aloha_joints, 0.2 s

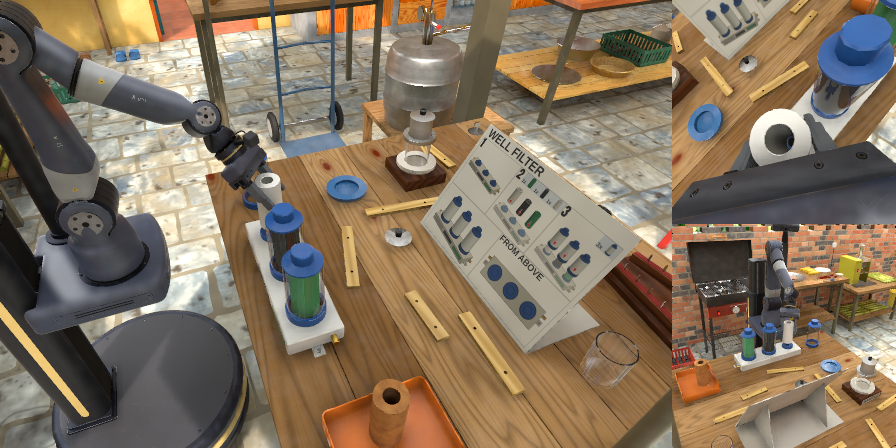R joints 5 4 115 -38 31 -123, 449 -105 161, 52 -36 -77, -57 -82 0, 57. Torso joints 405. Camera 293 -897 782, 27 70 -67, 93 -36 0
[0.092, 0.073, 2.013, -0.657, 0.534, -2.145, 0.52, 0.405]

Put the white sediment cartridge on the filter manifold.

[0.094, 0.083, 2.022, -0.675, 0.519, -2.124, 0.43, 0.405]
